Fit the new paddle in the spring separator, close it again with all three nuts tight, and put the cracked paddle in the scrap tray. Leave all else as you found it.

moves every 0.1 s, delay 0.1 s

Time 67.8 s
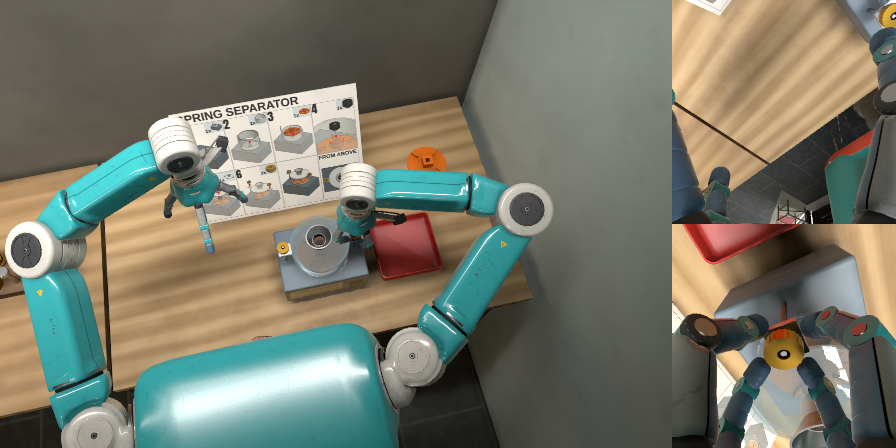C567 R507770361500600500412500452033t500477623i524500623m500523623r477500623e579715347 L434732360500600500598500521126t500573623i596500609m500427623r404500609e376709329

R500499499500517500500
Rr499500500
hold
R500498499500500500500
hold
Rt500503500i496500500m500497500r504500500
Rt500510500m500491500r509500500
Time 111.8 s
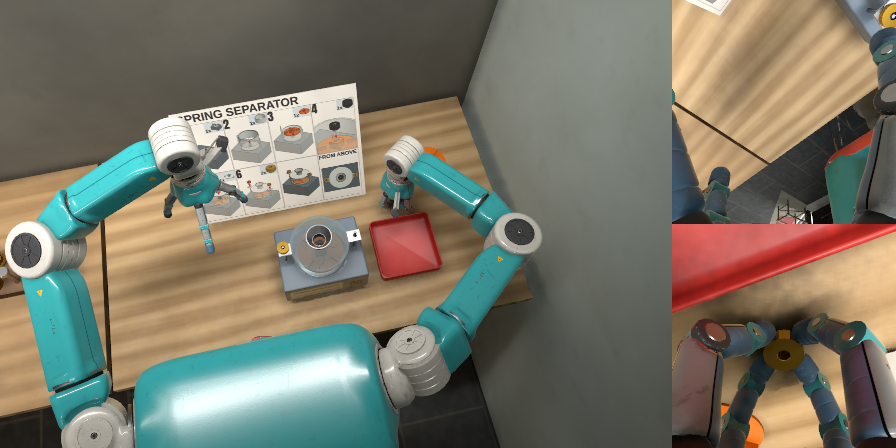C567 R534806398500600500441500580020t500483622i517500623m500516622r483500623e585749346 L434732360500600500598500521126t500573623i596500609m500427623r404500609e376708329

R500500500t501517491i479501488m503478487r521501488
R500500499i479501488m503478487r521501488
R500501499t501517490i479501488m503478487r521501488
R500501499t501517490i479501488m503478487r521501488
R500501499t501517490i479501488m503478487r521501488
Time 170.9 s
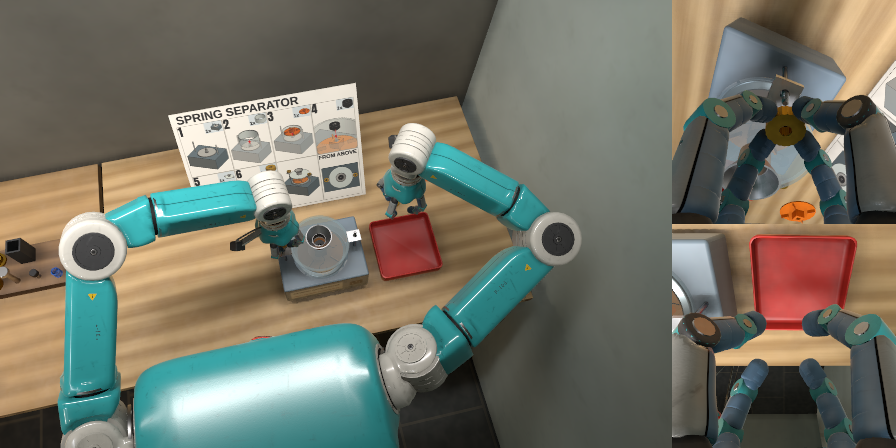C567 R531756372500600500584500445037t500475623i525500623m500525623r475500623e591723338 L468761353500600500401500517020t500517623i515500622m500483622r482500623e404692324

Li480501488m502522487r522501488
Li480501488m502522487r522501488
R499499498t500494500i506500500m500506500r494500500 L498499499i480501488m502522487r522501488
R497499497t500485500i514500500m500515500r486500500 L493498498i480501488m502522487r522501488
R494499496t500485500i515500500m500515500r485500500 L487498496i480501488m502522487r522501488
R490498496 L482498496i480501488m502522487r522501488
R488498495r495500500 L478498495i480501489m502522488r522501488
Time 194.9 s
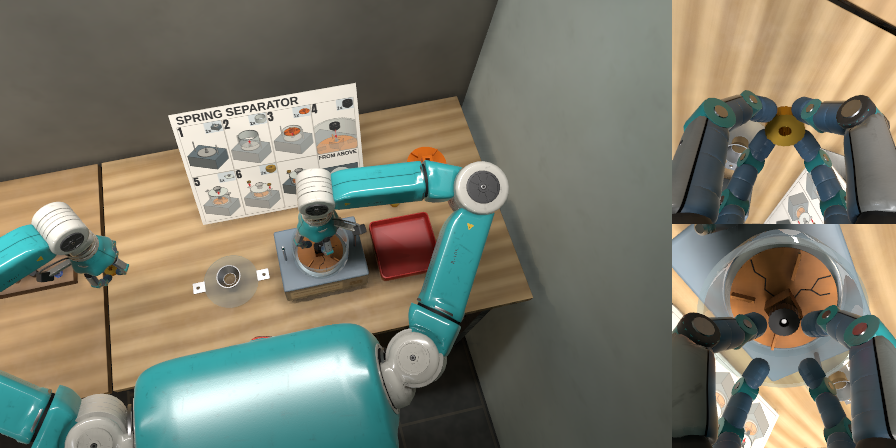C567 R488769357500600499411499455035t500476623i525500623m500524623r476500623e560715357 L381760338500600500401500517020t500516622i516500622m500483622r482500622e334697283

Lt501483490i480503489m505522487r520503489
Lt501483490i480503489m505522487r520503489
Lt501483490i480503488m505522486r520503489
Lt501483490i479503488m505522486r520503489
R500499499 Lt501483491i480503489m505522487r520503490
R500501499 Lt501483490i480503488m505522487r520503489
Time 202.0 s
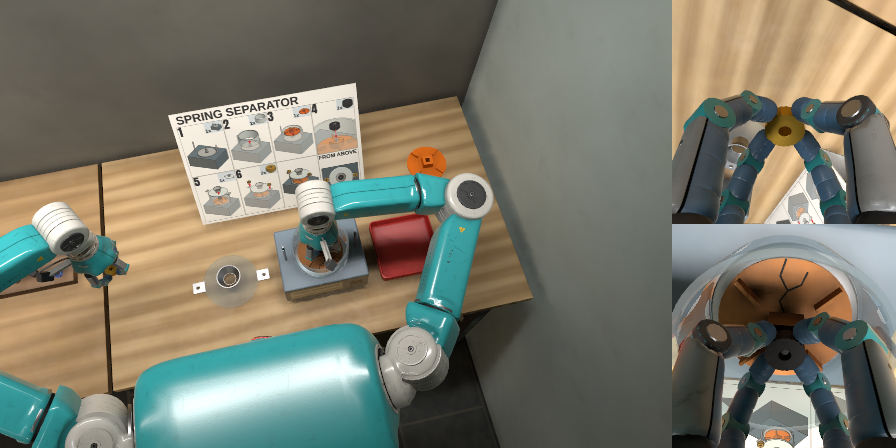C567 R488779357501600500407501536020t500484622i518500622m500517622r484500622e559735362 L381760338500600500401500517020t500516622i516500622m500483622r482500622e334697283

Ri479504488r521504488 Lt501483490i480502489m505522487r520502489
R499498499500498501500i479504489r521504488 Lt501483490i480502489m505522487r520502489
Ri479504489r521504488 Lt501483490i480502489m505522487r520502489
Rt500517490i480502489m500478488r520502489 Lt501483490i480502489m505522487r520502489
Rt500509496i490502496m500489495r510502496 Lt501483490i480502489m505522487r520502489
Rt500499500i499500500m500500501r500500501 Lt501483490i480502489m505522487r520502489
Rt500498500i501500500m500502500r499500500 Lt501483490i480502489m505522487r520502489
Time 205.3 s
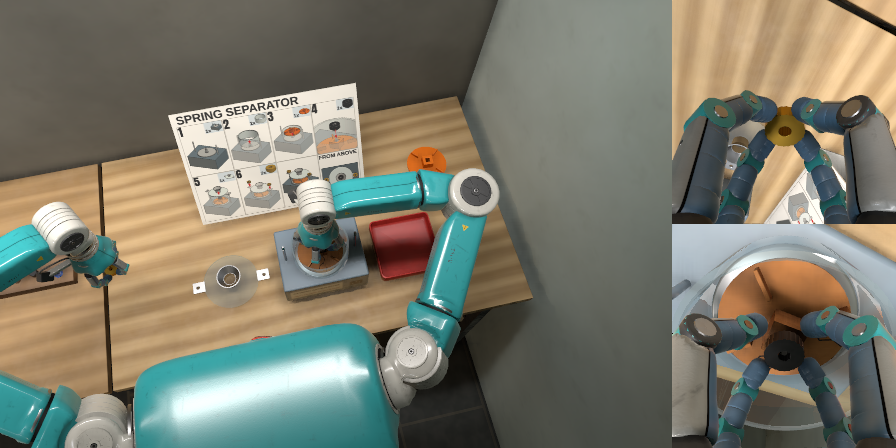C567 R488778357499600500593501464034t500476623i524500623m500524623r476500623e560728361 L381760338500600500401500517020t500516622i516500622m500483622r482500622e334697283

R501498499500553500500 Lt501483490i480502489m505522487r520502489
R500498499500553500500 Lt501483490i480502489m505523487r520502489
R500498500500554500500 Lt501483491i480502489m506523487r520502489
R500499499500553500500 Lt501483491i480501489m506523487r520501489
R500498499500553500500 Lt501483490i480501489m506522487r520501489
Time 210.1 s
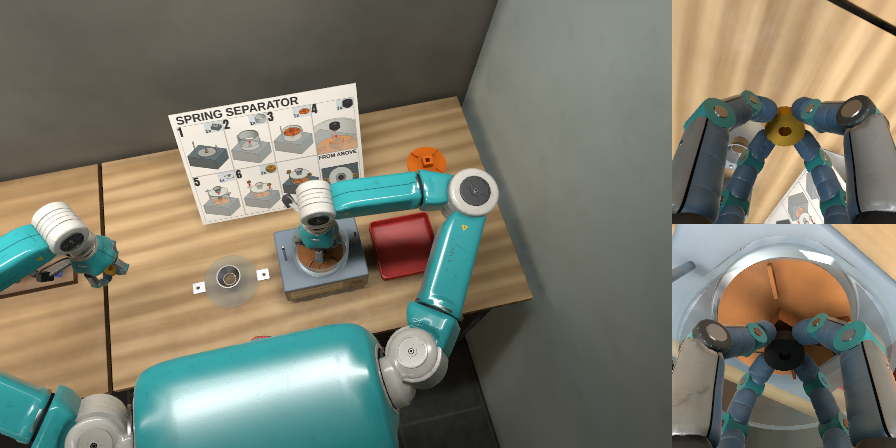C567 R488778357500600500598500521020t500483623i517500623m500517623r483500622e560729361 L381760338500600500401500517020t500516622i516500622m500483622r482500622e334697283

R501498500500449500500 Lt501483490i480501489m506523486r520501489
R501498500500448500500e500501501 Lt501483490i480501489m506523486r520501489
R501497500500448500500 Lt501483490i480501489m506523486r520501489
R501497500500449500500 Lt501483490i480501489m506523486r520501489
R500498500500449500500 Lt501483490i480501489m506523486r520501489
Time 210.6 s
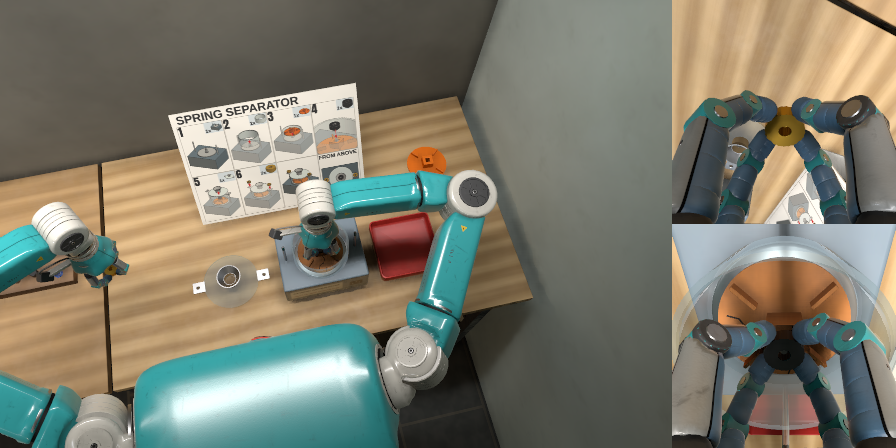C567 R488778357500600499539501592020t500483623i517500623m500517623r483500622e560731361 L381760338500600500401500517020t500516622i516500622m500483622r482500622e334697283

R500498500500449500500 Lt501483490i480501489m506523486r520501489
R500497500500448500500 Lt501483490i480501489m506523486r520501489
R500498500500448500500 Lt501483490i480501489m506523486r520501489
R500498500500449500500 Lt501483490i480501489m506523486r520501489
R500497500500449500500e501500500 Lt501483490i480501489m506523486r520501489
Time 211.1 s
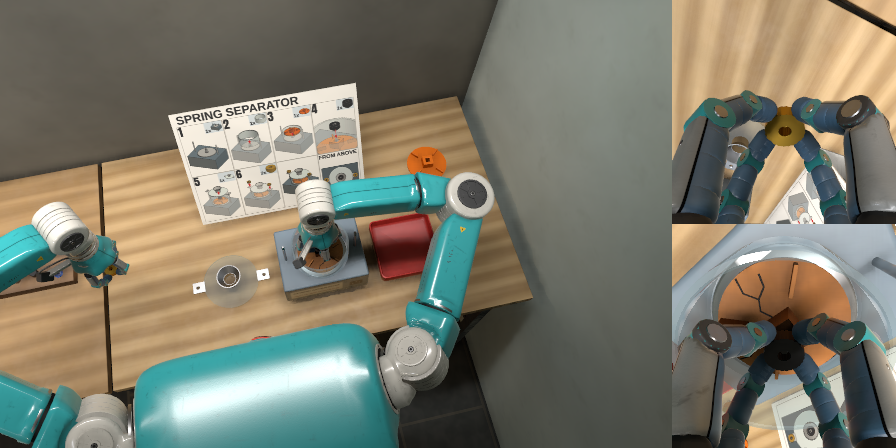C567 R488778357501600499448501585020t500483623i517500623m500517623r483500622e559735362 L381760338500600500401500517020t500516622i516500622m500483622r482500622e334697283

R500497500500449500500 Lt501483490i480501489m506523486r520501489
R500497500500454500500 Lt501483490i480501489m506523486r520501489
R500497500500464500500 Lt501483490i480501489m506523486r520501489
R500496500500477500500 Lt501483490i480501489m506523486r520501489
Lt501483490i480501489m506523486r520501489
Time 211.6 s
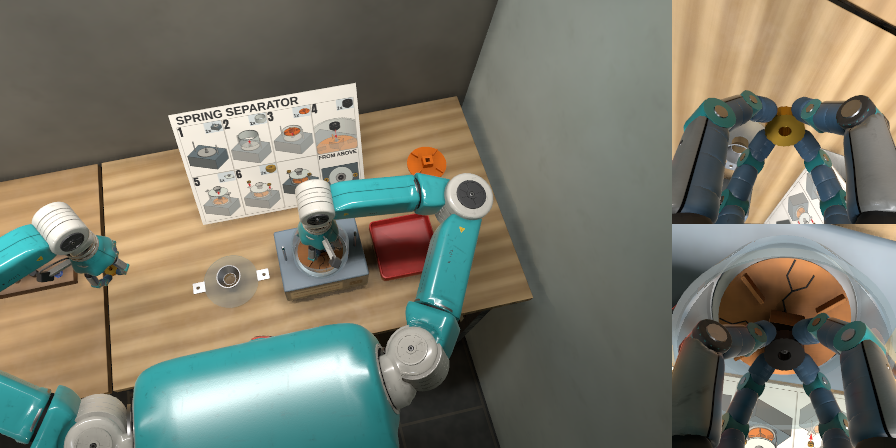C567 R488778357501600500404501529020t500483623i517500623m500517623r483500622e559735362 L381760338500600500401500517020t500516622i516500622m500483622r482500622e334697284

Lt501483490i480501489m506523486r520501489
Lt501483490i480501489m506523486r520501489
Lt501483490i480501489m506523486r520501489
Lt501483490i480501489m506523486r520501489
Lt501483490i480501489m506523486r520501489
Lt501483490i480501489m506523486r520501489
R500499499500500500500 Lt501483490i480501489m506523486r520501489
Lt501483490i480501489m506523486r520501489
Rt500516491i477500486m500477487 Lt501483490i480501489m506523486r520501489
Lt501483490m506523486r520501489
Lt501483490m506523486r520501489
Rt500509496i487500494m500486494r513500494 Lt501483490m506523486r520501489
Rt500501500i499500500m500499500r501500500 Lt501483490m506523486r520501489
Rt500499500i501500500m500501500r499500500 Lt501483490m506523486r520501489
Rt500498500i502500500m500502500r498500500 Lt501483490m506523486
Rt500497499i503500499m500503499r497500499 Lt501483490m506523486
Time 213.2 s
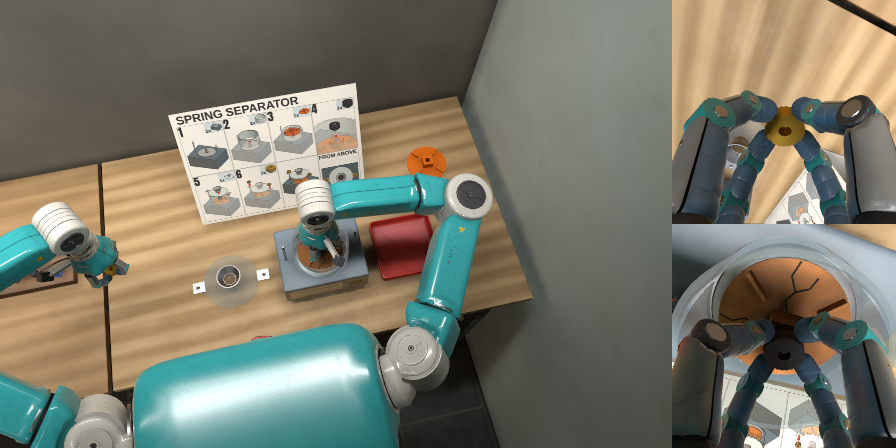C567 R488778357501600499404501527025t500481623i519500623m500520624r481500623e559735362 L381760338500600500401500517020t500516622i516500622m500483622r482500622e334697284

Rt500495500i505500500m500505500r496500500 Lt501483490m506523486
Rm500504500r496500500 Lt501483490m506523486
Lt501483490m506523486
Lt501483490m506523486
Lt501483490m506523486
R500498499501505500500 Lt501483490m506523486
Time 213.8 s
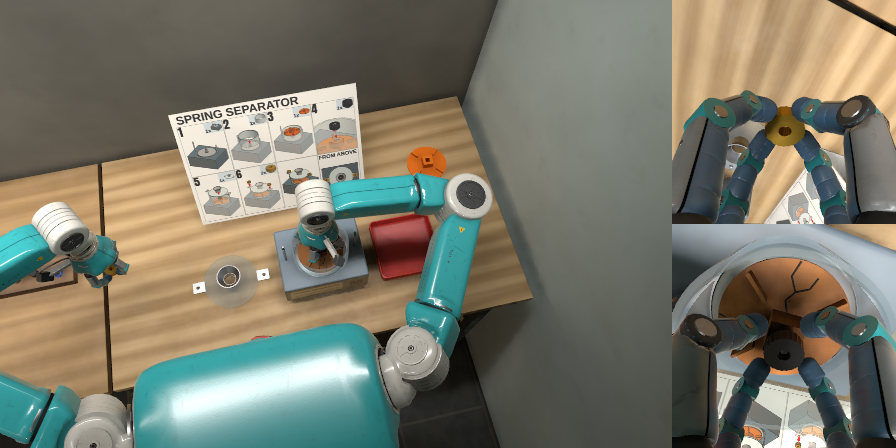C567 R488778357501600499404501527034t500476623i524500623m500524623r477500623e559736362 L381760338500600500401500517020t500516622i516500622m500483622r482500622e334697284

R500497499501516500500 Lt501483490m506523486
R501497500500530500500 Lt501483490m506523486
R501498500500542501500 Lt501483490m506523486
R500498499500550500500 Lt501483490m506523486
R499498499500553500500 Lt501483490m506523486
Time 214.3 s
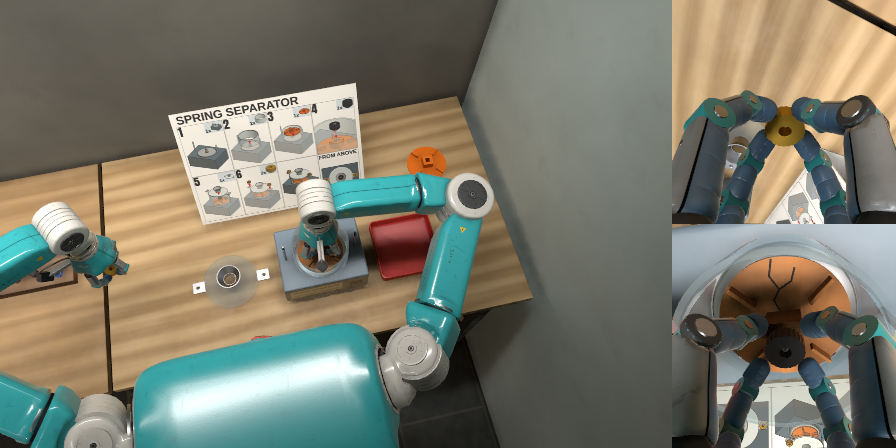C567 R488778357501600499436501577034t500476623i524500623m500524623r476500623e559734362 L381760338500600500401500517020t500516622i516500622m500483622r482500622e334697284

R499499499500553500500 Lt501483490m506523486
R501499499500554500500 Lt501483490m506523486
R501499499500553500500e501494499 Lt501483490m506523486
R501498499501554500500 Lt501483490m506523486
R500498499501554500500 Lt501483490m506523486
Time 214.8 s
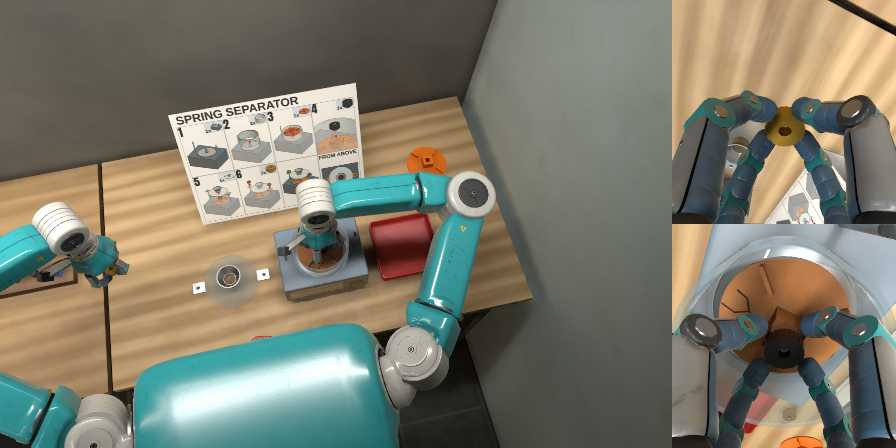C567 R488778357500600499530500596034t500476623i524500623m500524623r476500623e560732361 L381761338500600500401500517020t500516622i516500622m500483622r482500622e334697283

R500498499500554500500 Lt501483490m506523486
R500499500500553500500 Lt501483490m506523486
R500499500500554500500 Lt501483490m506523486
R500499499500554500500e502493499 Lt501483490m506523486
R501499498500554500500 Lt501483490m506523486
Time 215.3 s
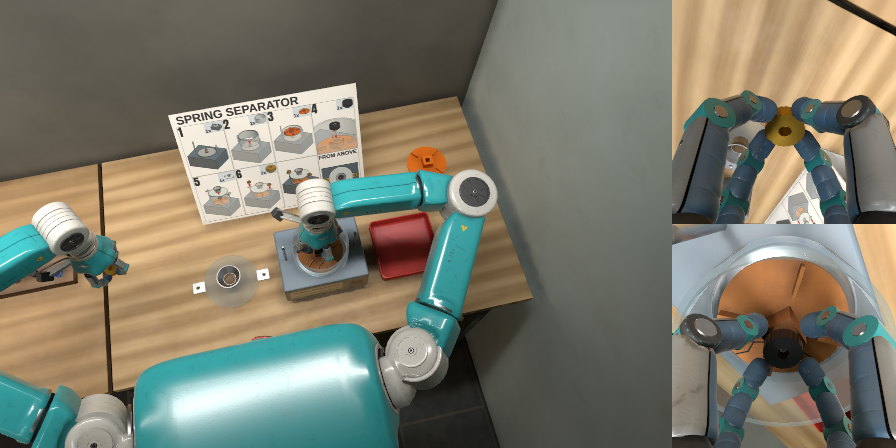C567 R488778357500600499596500527034t500476623i524500623m500524623r476500623e560729361 L381760338500600500401500517020t500516622i516500622m500483622r482500622e334697283

R501499499501553500500 Lt501483490m506523486
R500500499500553500500 Lt501483490m506523486
R500498499500553500500 Lt501483490m506523486
R500498499500554500500e501493499 Lt501483490m506523486
R500499499501553500500 Lt501483490m506523486
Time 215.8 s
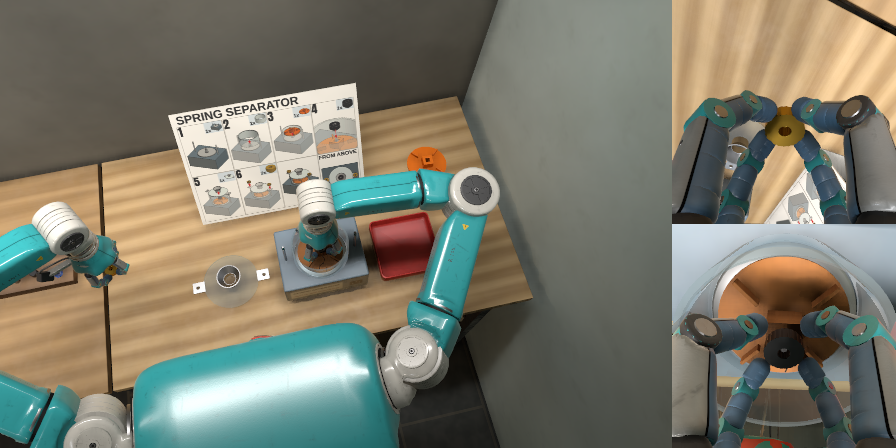C567 R488778357500600500575500434034t500476623i524500623m500524623r476500623e560726360 L381760338500600500401500517020t500516622i516500622m500483622r482500622e334696284

R500499500501553500500 Lt501483490m506523486
R500499500500554500500 Lt501483490m506523486
R500499500500554500500e499494499 Lt501483490m506523486
R500499499500553500500 Lt501483490m506523486
R500498499500554500500 Lt501483490m506523486
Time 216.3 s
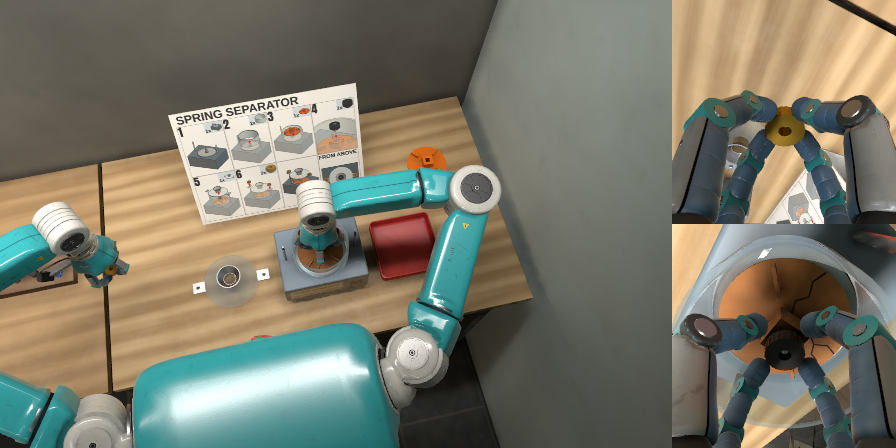C567 R488778357500600501486501401034t500476623i524500623m500524623r476500623e560723360 L381761338500600500401500517020t500516622i516500622m500483622r482500622e334697284

R500498499500553500500 Lt501483490m506523486
R500499499500553500500 Lt501483490m506523486
R500499500500549500500e500494499 Lt501483490m506523486
R501499500500539500500 Lt501483490m506523486
R501498499500526500500 Lt501483490m506523486
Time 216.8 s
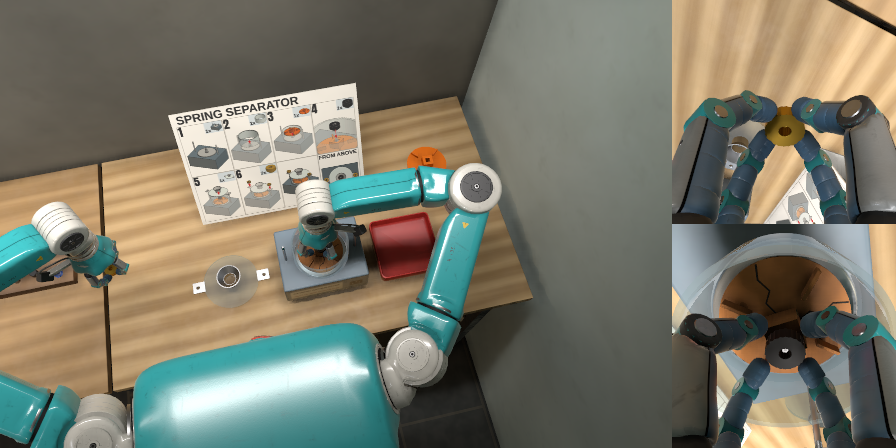C567 R488778357500600500414501450034t500476623i524500623m500524623r476500623e560721359 L381760338500600500401500517020t500516622i516500622m500483622r482500622e334697284

R500499499500512500500 Lt501483490m506523486
Lt501483490m506523486
Lt501483490m506523486
Lt501483490m506523486
Rt500505500i495500500m500494500r504500501 Lt501483490m506523486
R500499498 Lt501483490m506523486
Rt500505500i495500500r505500500 Lt501483490m506523486
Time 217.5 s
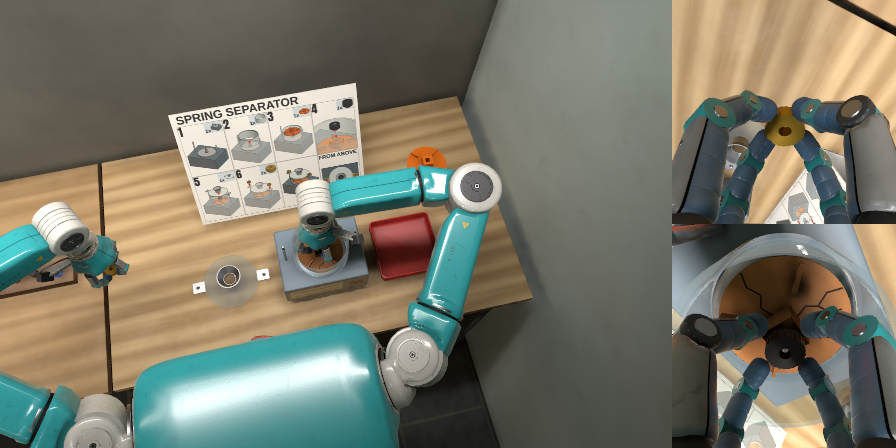C567 R488778357501600500409501459033t500477623i523500623m500523623r477500623e560720359 L381760338500600500401500517020t500516622i516500622m500483622r482500622e334697284

Rt500505500i495500500m500494500r506500500 Lt501483490m506523486
Rt500502499i497500499m500496499r504500499 Lt501483490m506523486
Rt500508496i488500494m500487494r512500494 Lt501483490m506523486
Rt500514492i480500489m500479488r520500489 Lt501483490m506523486
R500498499500497500500t500517490i477500486m500476485r523500486 Lt501483490m506523486
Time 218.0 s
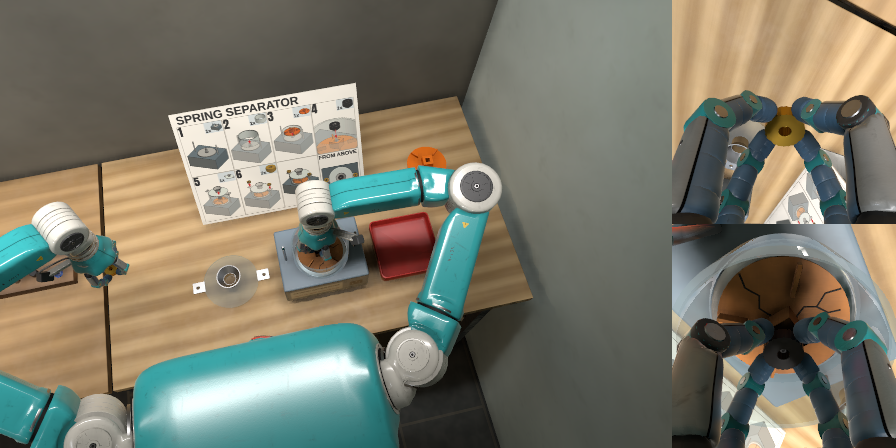C567 R488778357501600500409501459021t500482623i517500623m500517623r483500623e560720360 L381760338500600500401500517020t500516622i516500622m500483622r482500622e334697284

R500498498500489500500t500516491i478500487m500477486r522500487 Lt501483490m506523486
R500498498500480500500 Lt501483490m506523486
R500498499500471500500 Lt501483490m506523486
R500498499500462500500i479500488 Lt501483490m506523486
R500498499500455501500 Lt501483490m506523486
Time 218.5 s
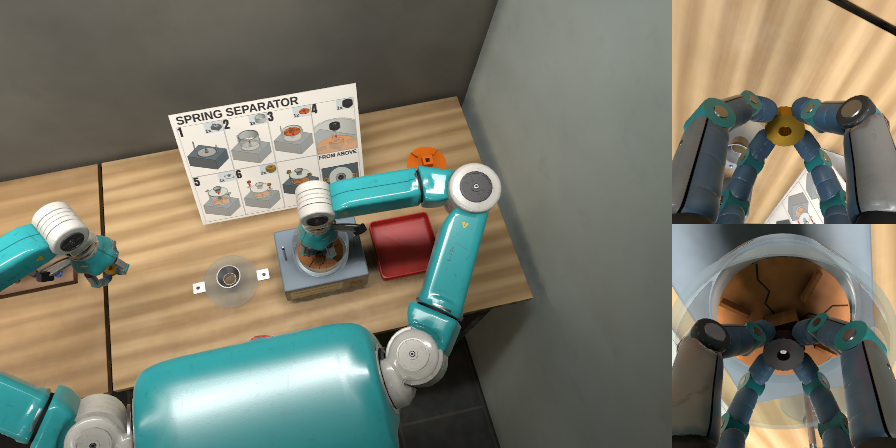C567 R488778357501600500434501425020t500483622i517500622m500516623r483500622e560722360 L381760338500600500401500517020t500516622i516500622m500483622r482500622e334697284

R500498499500450501500e500503500 Lt501483490m506523486
R500498499501449500500 Lt501483490i479500489m506523486
R500498499501448500500 Lt501483490m506523486
R500498499500449500500 Lt501483490m506523486
R500498499500449500500 Lt501483491m506523486
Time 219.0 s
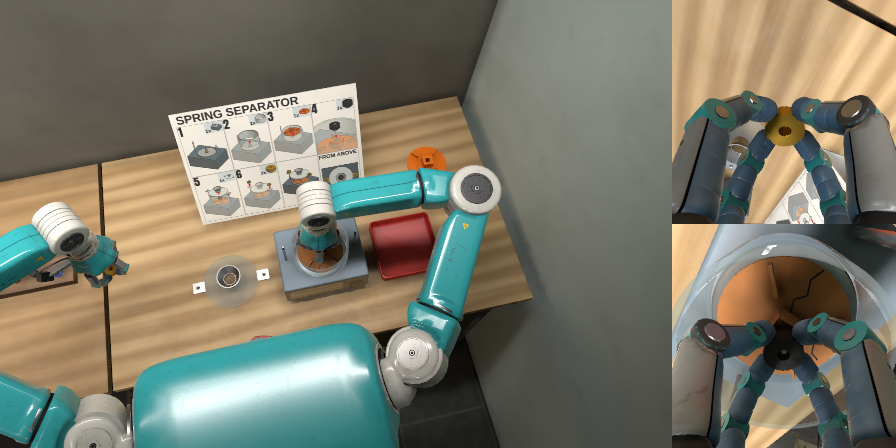C567 R488778357500600500522500402020t500483622i517500622m500516623r483500622e560725360 L381760338500600500401500517020t500516622i516500623m500483622r482500622e334697284

R500498499500449500500 Lt501483490m506523486
R500498499500448500500 Lt501483490m506523486
R500498499500449500500e500501500 Lt501483490m506523486
R500498499500448500500 Lt501483490m506523486
R500498499500448500500 Lt501483490m506523486
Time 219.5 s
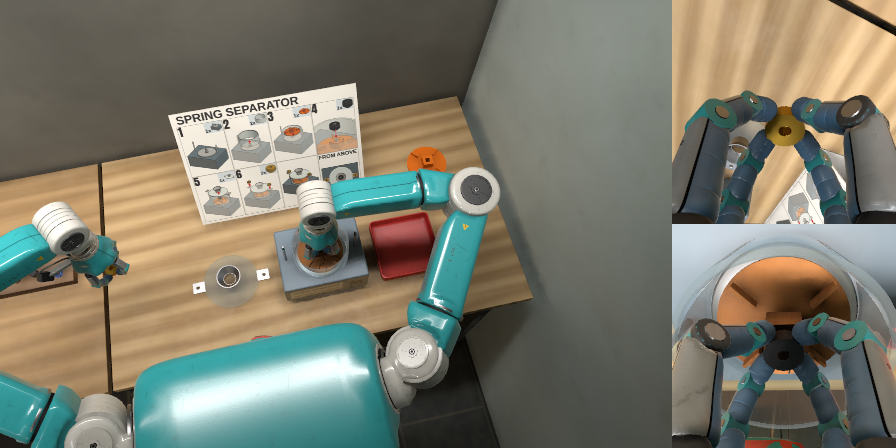C567 R488778357500600500592500461020t500483622i517500622m500516623r483500622e560727361 L381761338500600500401500517020t500516622i516500623m500483622r482500622e334697283

R500498499500449500500 Lt501483490i479500488m506523486
R500497499500449500500 Lt501483490m507523486
R500497499500449500500 Lt501483490m507523486
R500498499500448501500 Lt501483490m507523486
R500498499500448501500 Lt501483490m507523486
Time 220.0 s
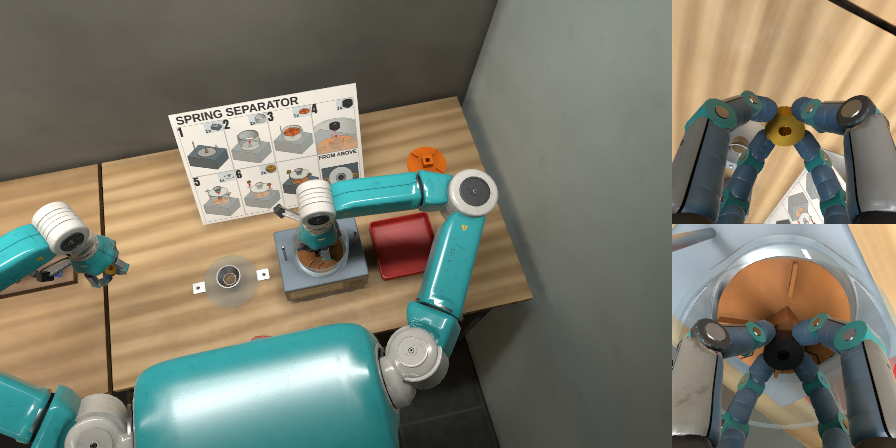C567 R488778357500600500585501552020t500483622i517500622m500516623r483500622e560730361 L381760338500600500401500517020t500516622i516500623m500483622r482500622e334697283

R500497499500448500500e499501501 Lt501483490m507523486
R500497499500449500500 Lt501483490m507523486e500499500
R500497498500449500500 Lt501483490m507523486
R500497498500448500500 Lt501483490m507523486
R500497498500448500500 Lt501483490m507523486
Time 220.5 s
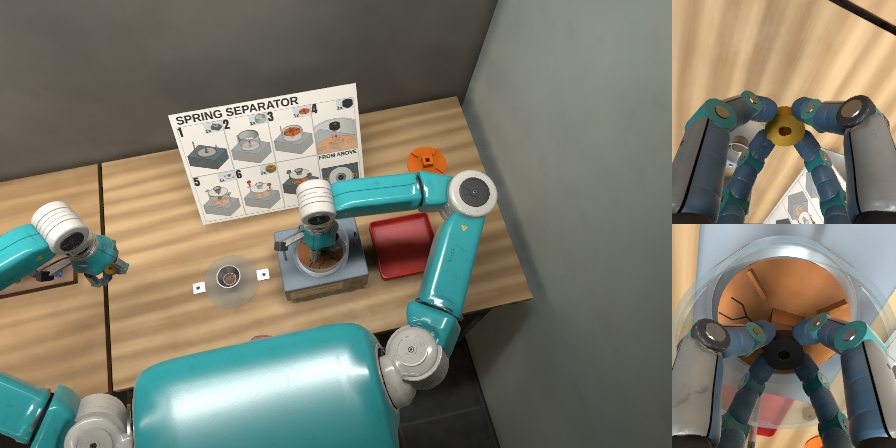C567 R488778357500600499506501600020t500483622i517500622m500517623r483500622e560732361 L381760338500600500401500517020t500516622i516500623m500483622r482500622e334697283

R500497498500449500500 Lt501483490m507523486
R500497498500449500500 Lt501483490m507523486
R500497498500448500500 Lt501483490m507523486
R500497498500448500500 Lt501483490m507523486
R500497498500453500500 Lt501483490m507523486
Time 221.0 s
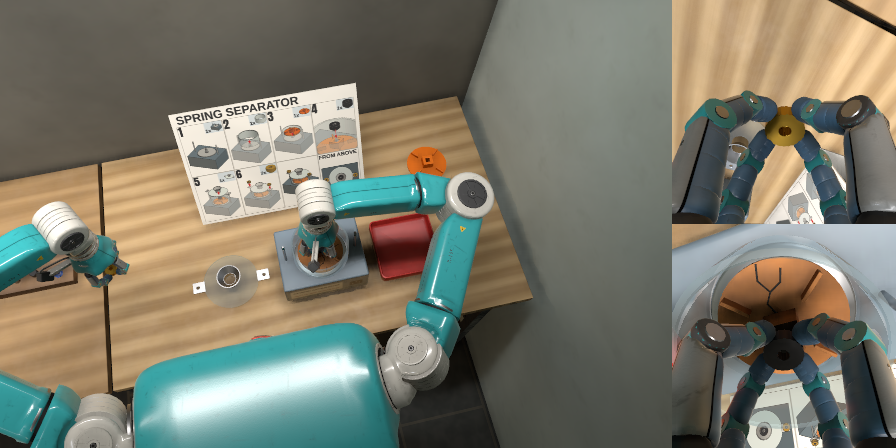C567 R488778357500600500429501570020t500483622i517500622m500516623r483500622e559734362 L381760338500600500401500517020t500516622i516500623m500483622r482500622e334697283

R500497498500462500500 Lt501483491m507523486
R500496498500474500500 Lt501483491m507523486
R500496498500487500500 Lt501483491m507523486
Lt501483490m507523486
Lt501483490m507523486
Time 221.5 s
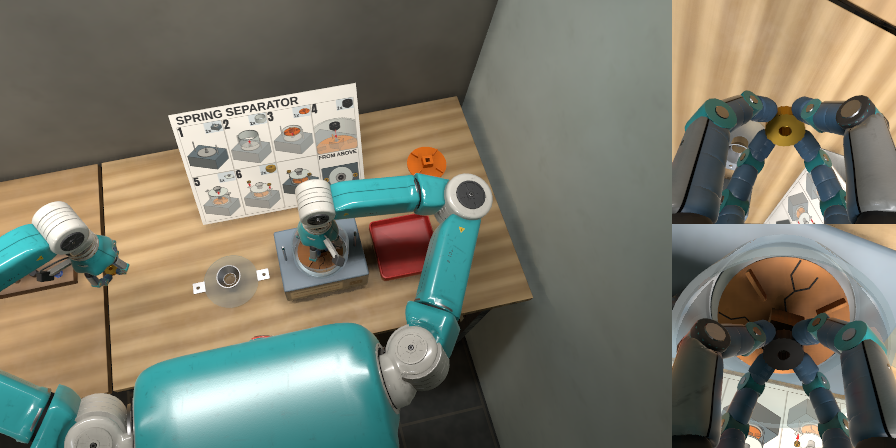C567 R488778357500600500404501527020t500483622i517500622m500516623r483500622e559736362 L381760338500600500401500517020t500517622i516500623m500483622r482500622e334697283

Lt501483490m507523486
Lt501483490m507523486
Lt501483490m507523486
Lt501483490m507523486
Lt501483490m507523486
R500498499500500500500 Lt501483490m507523486
Lt501483490m507523486
Lt501483490m507523486
Lt501483490i478500487m507523486
Rt500510495i486499493m500484492r515499493 Lt501483490m507523486
Rt500502499i496500499m500496499r504500499 Lt501483490m507523486
Rt500499500i501500500m500501500r499500500 Lt501483490m507523486
Rt500498500i502500500m500502500r498500500 Lt501483490m507523486
Rt500497499i503500499m500503499r497500499 Lt501483490m507523486
Rt500497499i503500499m500503499r497500499 Lt501483490m507523486
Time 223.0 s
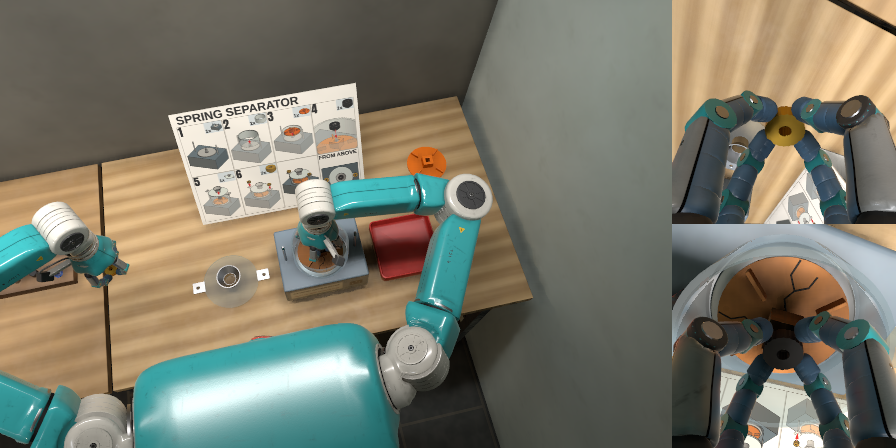C567 R488778357500600500404501527026t500480623i519500623m500519623r480500623e559736362 L381760338500600500401500517020t500516622i515500623m500483622r482500622e334697283

Rt500498500i503500500m500503500 Lt501483490m507523486r519500489
Rm500504500r497500500 Lt501484490m507523486
Rt500498501i502500501 Lt501484490m507523486
Ri502500501r498500501 Lt501484490m507523486
R500499499500504500500 Lt501484491m507523486
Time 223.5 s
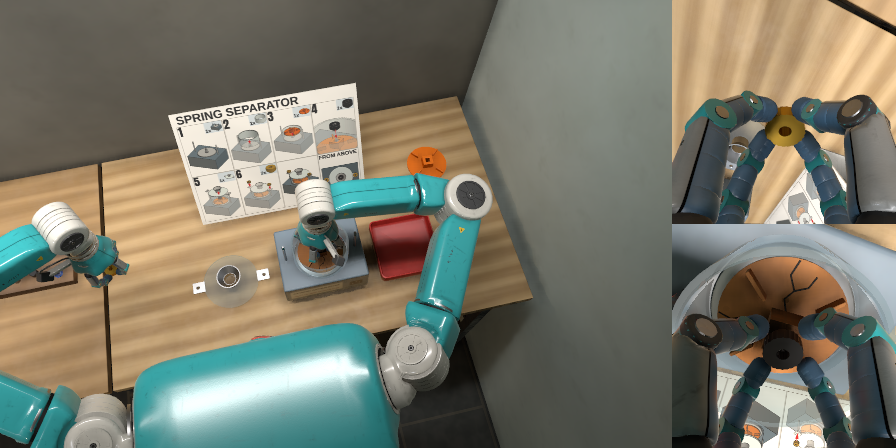C567 R488778357500600500404501527033t500477623i523500623m500523623r477500623e559736362 L381760338500600500401500517020t500516622i515500623m500483622r482500622e334697283

R501498499501515500500 Lt501484491m507523486
R501497499501527500500i501500500 Lt501484491m507523486
R501497499500540500500 Lt501484491m507523486
R500498499500549500500 Lt501484491m507523486
R500499499500553500500 Lt501484491m507523486
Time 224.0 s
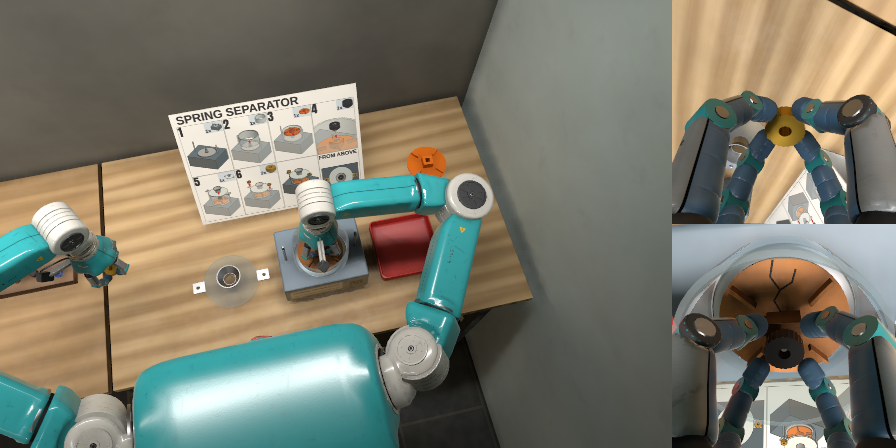C567 R488777357500600500426501568034t500476623i524500623m500524623r476500623e559735362 L381760338500600500401500517020t500516622i515500623m500483622r482500622e334697283

R500499499500553500500 Lt501484491m507523486
R500499499500554500500 Lt501484491m507523486
R500498499500554500500e503492499 Lt501484491m507523486
R500499499500553500500 Lt501484491m507523486
R500499499500554500500 Lt501484491m507523486
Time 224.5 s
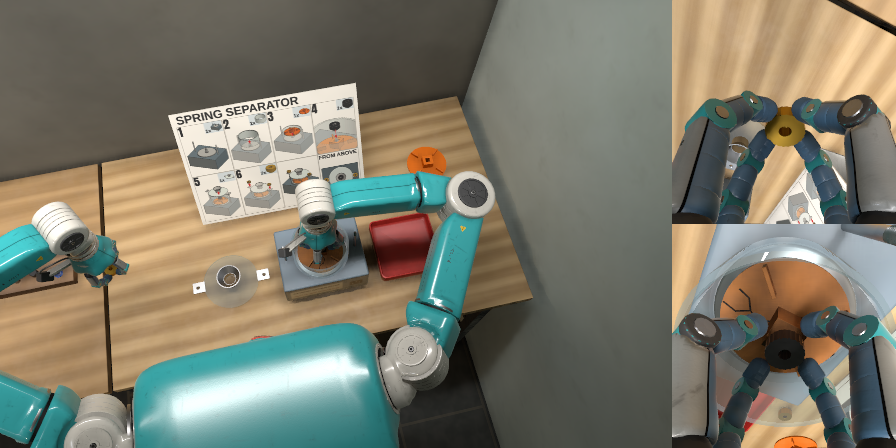C567 R488777356500600499526501597034t500476623i524500623m500524623r476500623e559732361 L381760338500600500401500517020t500516622i515500623m500483622r482500622e334697283

R500499499500553500500 Lt501484491m507523486
R501498500500553500500 Lt501484491m507523486
R501498499500553500500 Lt501484491m507523486
R500499499501554500500 Lt501484491m507523486
R500499499501554500500 Lt501484491m507523486
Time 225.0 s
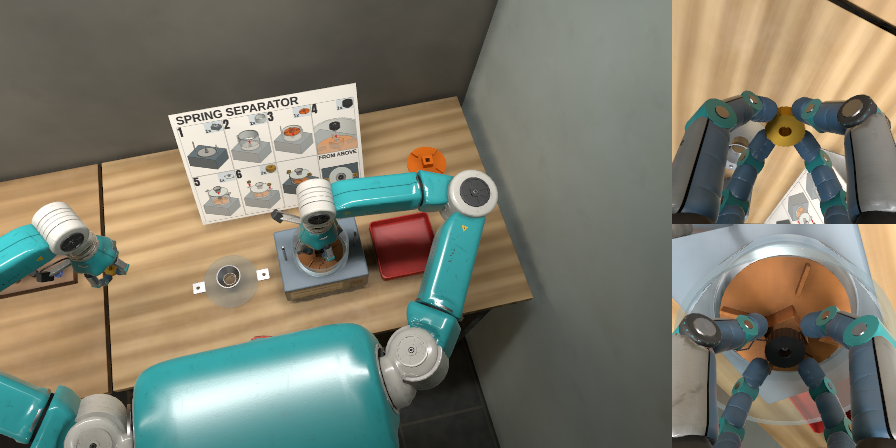C567 R488778357500600499592501540034t500476623i524500623m500524623r476500623e560730361 L381760338500600500401500517020t500516622i515500623m500483622r482500622e334697284

R500499499500553500500e500494499 Lt501484491m507523486
R500499499500553500500 Lt501484491m507523486
R501499500500553500500 Lt501484491m507523486
R501499500500554500500 Lt501484492m507523487
R500498499500554500500e501493499 Lt501484492m507523487
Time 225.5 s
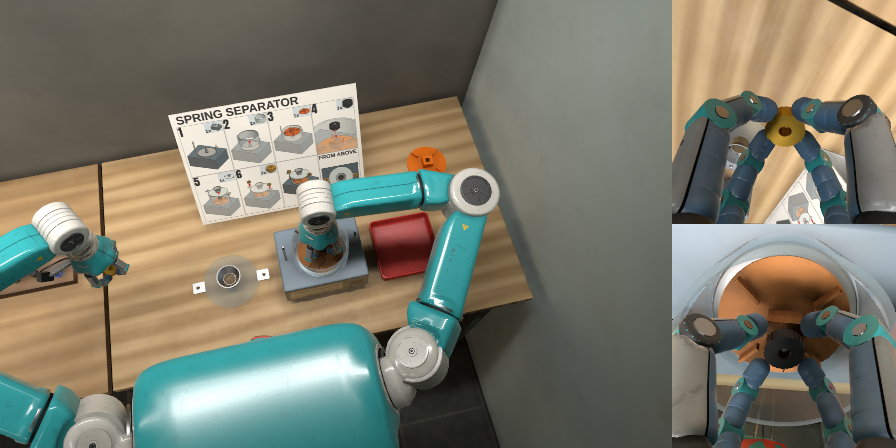C567 R488778357500600500584500445034t500476623i524500623m500524623r476500623e560728361 L381760338500600500401500517020t500516622i515500623m500483622r482500622e334696284

R500498499500554500500 Lt501484491m507523486
R500499499500553500500 Lt501484491m507523487
R500499499500553500500 Lt501484491m507523487
R500499499500553500500 Lt501484491m507523487
R500499499500553500500e499491498 Lt501484491m507523487
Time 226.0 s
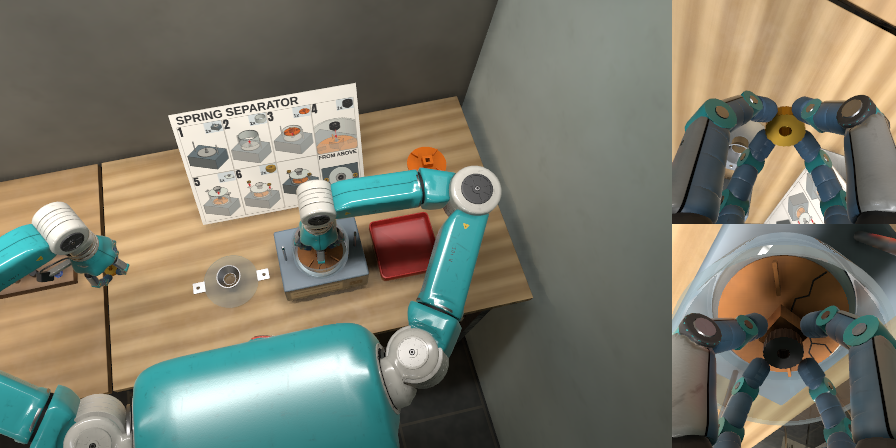C567 R488778357500600500500500400034t500476623i524500623m500524623r476500623e560725360 L381760338500600500401500517020t500517622i515500623m500483622r482500622e334696284

R500499499500554500500 Lt501484491m507523487
R500498499500554500500 Lt501484491m507523487
R500498500500551500500 Lt501484491m507523487
R500499499500541499500 Lt501484491m507523487
R500498499500529500500 Lt501484491m507523487r519500490
